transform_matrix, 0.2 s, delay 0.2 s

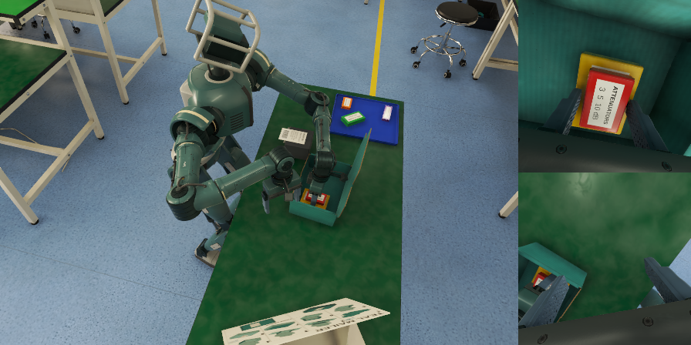R 405 -277 211, 9 0 -100, -64 -77 -6, 100. L 476 -66 40, 0 0 -100, 6 -100 0, 59. Base. Camera 623 -988 1215, -26 60 -76, 91 42 3
right matrix: 0.763 -0.641 0.087 0.405 -0.643 -0.766 0.002 -0.277 0.065 -0.057 -0.996 0.211; gripper: 0.100
left matrix: 0.998 0.060 -0.001 0.476 0.060 -0.998 0.002 -0.066 -0.001 -0.002 -1.000 0.040; gripper: 0.059
base: 0.000 0.000 0.000

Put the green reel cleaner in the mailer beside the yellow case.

right matrix: 0.763 -0.640 0.087 0.405 -0.643 -0.766 0.002 -0.277 0.065 -0.057 -0.996 0.211
left matrix: 0.998 0.061 0.000 0.476 0.061 -0.998 0.000 -0.065 0.000 0.000 -1.000 0.087
